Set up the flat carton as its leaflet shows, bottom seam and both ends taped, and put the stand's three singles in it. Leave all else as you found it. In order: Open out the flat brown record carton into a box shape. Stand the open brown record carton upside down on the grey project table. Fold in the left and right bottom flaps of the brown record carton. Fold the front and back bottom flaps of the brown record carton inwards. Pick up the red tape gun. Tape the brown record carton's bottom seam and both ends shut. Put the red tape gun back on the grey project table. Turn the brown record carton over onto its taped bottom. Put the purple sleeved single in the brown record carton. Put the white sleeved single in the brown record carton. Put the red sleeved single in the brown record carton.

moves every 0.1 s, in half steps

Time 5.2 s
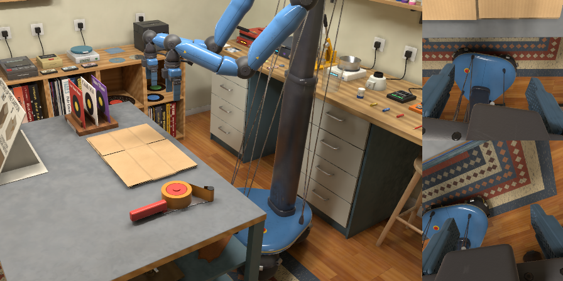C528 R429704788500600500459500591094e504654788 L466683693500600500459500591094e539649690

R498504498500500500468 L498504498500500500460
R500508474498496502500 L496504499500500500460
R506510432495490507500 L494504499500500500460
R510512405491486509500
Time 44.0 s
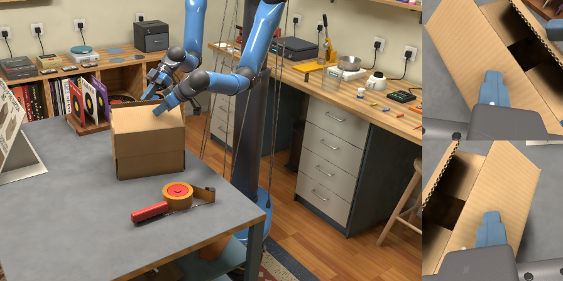C528 R442671644449567446427499568000e483661750 L456671620430567525535501594000e542652667

R515560465 L483562537
R511550476 L488552526
R506540485 L493542519
R503526491 L496528511
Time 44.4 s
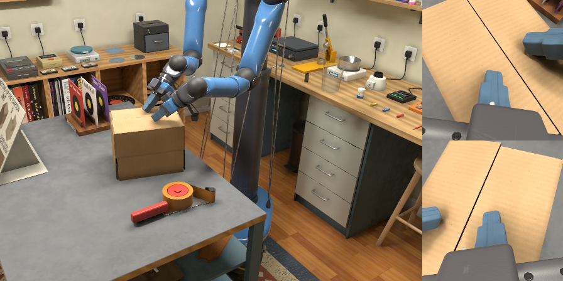C528 R444678640449566445427500568000e483660749 L455678624430567526535501594000e543654672

R500520498
R498514500
R496508503 L499508496
R494476511 L504478485
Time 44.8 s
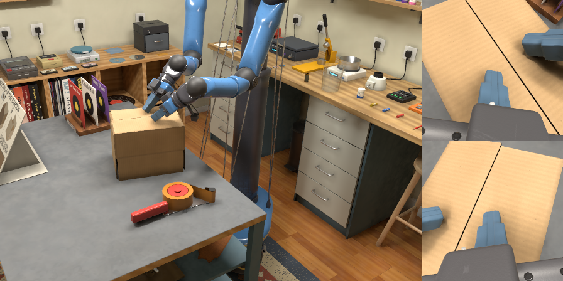C528 R444677640450567445426500568000e483661749 L454677624430567526536500593000e543654672

R489440524 L508444474
R482424541 L512426460
R479426550 L515428453
R487456534 L511458468
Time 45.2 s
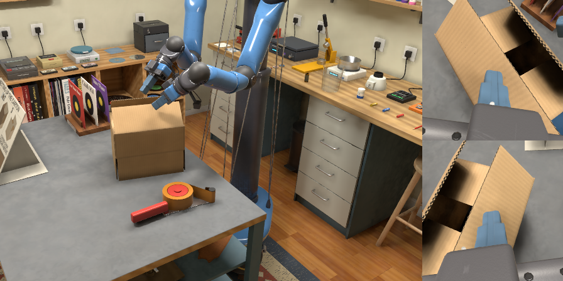C528 R441660648450567445426501568000e482661749 L457660615430567526535500594000e540649664

L504492489
R498508502
hold
R500508502
hold
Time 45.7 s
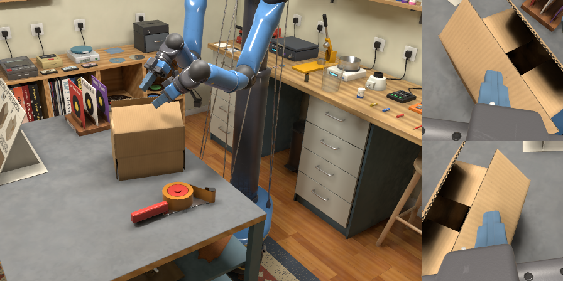C528 R440659649450567445426500568000e482661749 L457660615430567526535500594000e540648662

R484506515503488506540 L502508500
R457502539510468513540 L504506497
R436498556515456518540 L503502495
R430494559515452520540 L501502496
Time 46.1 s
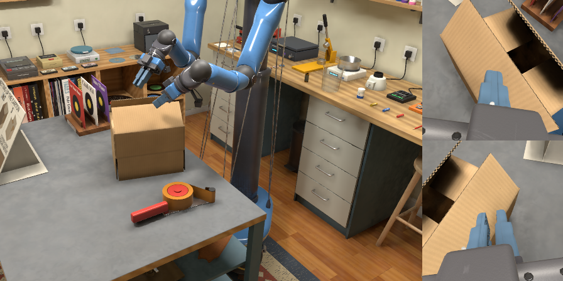C528 R432658656456567440415490551019e480662755 L458659614430567526535500594000e540648662

R430494557515452520540 L499504496500498502500
R432494557515452520529 L501502496
R432496559515452520500 L503502495498500500500
R432496561515452520500 L503504495498500500500
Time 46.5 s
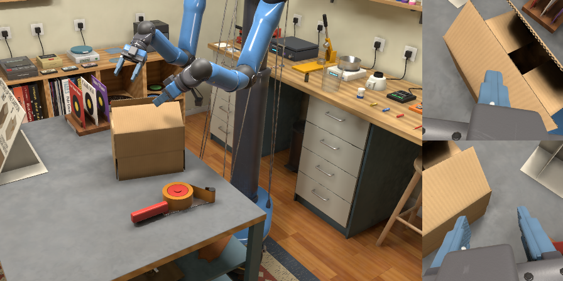C528 R417654669470568434405472515063e474662759 L458657613430566525535501594000e540648661

R432496561515452522500 L501504496
R432494561515452522500 L499504496
R432494561515452520500 L499502496
R435494562515454520500 L501502494
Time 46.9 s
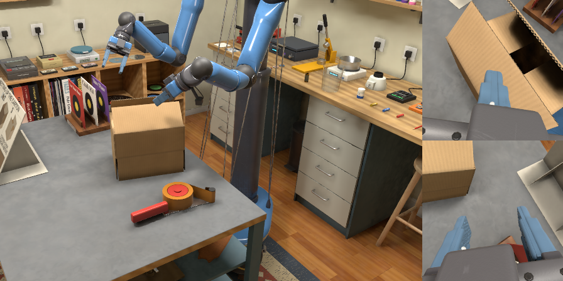C528 R402651682484572433412458477063e462660758 L459656612429566525535501594000e540647661

R451498548513464516500
R477504524
R497508505502496502500
hold
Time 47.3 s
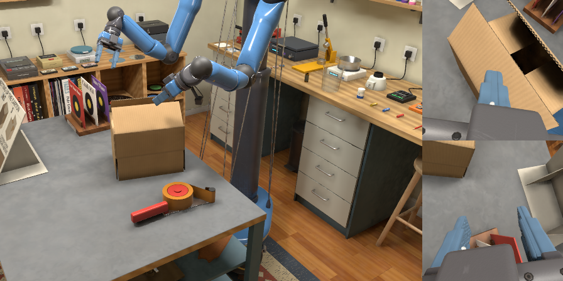C528 R395649689489575435420454460063e455657758 L458656612430566525535501594000e540647660

L502508500
R500510500
hold
R498512500
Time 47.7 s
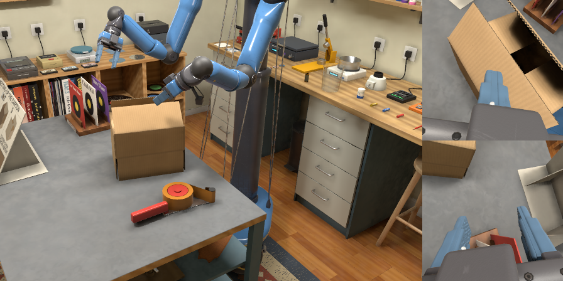C528 R396649689489575435420454460063e455657758 L459656612429566525535501594000e540647660

R498512500 L498508500
hold
hold
hold
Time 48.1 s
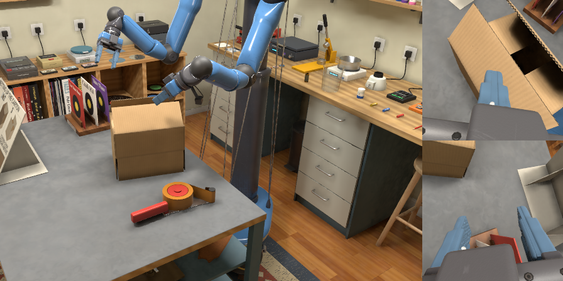C528 R395650689489575435420454460063e455657758 L458655612430566525535501594000e540647660

B501503502
B502511507
B504523514
L507512493500498502500 B506535520
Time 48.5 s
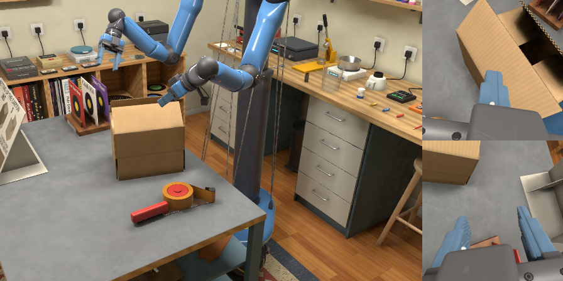C528 R400650681492575434421454458063e459657752 L466655605429567522532502595000e545647656

B507545526
B508553532
B509559536
B510562538
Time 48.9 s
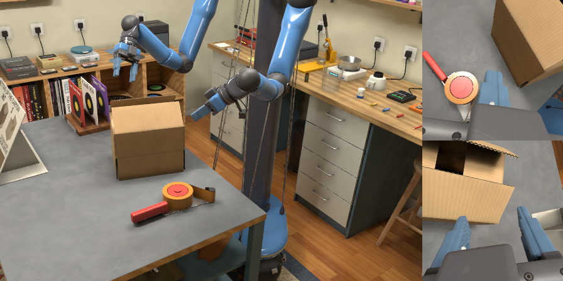C528 R427650647498575434426454450063e474657727 L499656579426566515521501598000e570647640

B509562538
B509560536
B509556534
B508550531
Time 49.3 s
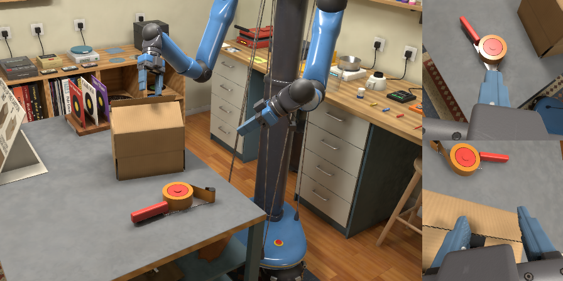C528 R457650616505575434432454443063e496657700 L536656556425566507510501599000e600647624

B506542526
R497510505 B505532519
B504520512
B502508506
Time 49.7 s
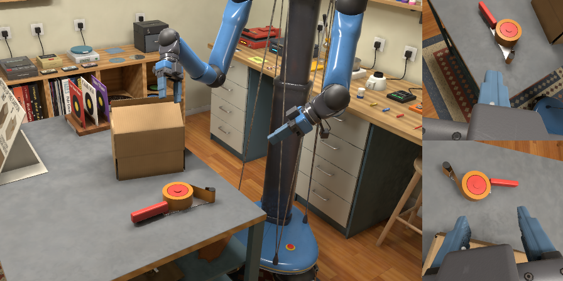C528 R473649602508575435435454439063e509657686 L556656546425566503505501600000e618647617

B503504504
B508507508
B514514515
B519520521
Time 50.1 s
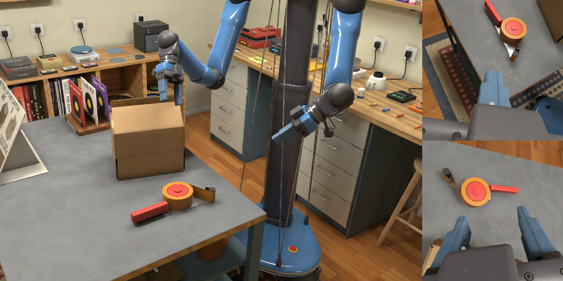C528 R476650595511574434437454437063e512657680 L560655542425567500502502600000e622647613

B524526525
B527530529
B529532532
B530532533
